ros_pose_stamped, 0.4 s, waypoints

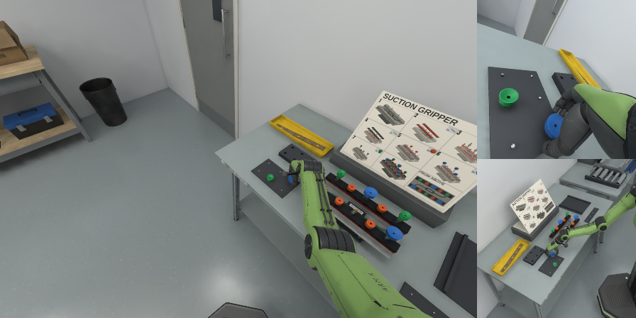R 684 -142 881, 0 -1 -100, 100 4 0, 54, tips 15 12 125, 24 81 125, 6 81 126, -10 41 66. Base. Camera 128 13 1598, 66 11 -74, 17 -99 0
pose: {position: {x: 0.6835, y: -0.1416, z: 0.8814}, orientation: {x: 0.694, y: 0.720, z: -0.002, w: 0.002}}
gripper: {position: 0.0544}
thumb: {thumb_x: 0.0152, thumb_y: 0.0118, thumb_z: 0.1245}
index: {index_x: 0.0236, index_y: 0.0812, index_z: 0.1254}
middle: {middle_x: 0.0059, middle_y: 0.0814, middle_z: 0.1255}
ring: {ring_x: -0.0099, ring_y: 0.0406, ring_z: 0.0659}
base: {forward: 0.0000, left: 0.0000, turn_left: 0.000}

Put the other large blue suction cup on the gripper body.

pose: {position: {x: 0.6825, y: -0.1412, z: 0.8818}, orientation: {x: 0.698, y: 0.716, z: -0.001, w: 0.003}}
gripper: {position: 0.0454}
thumb: {thumb_x: 0.0152, thumb_y: 0.0169, thumb_z: 0.1245}
index: {index_x: 0.0236, index_y: 0.0762, index_z: 0.1253}
middle: {middle_x: 0.0059, middle_y: 0.0764, middle_z: 0.1255}
ring: {ring_x: -0.0102, ring_y: 0.0405, ring_z: 0.0650}
base: {forward: -0.0007, left: 0.0000, turn_left: 0.000}
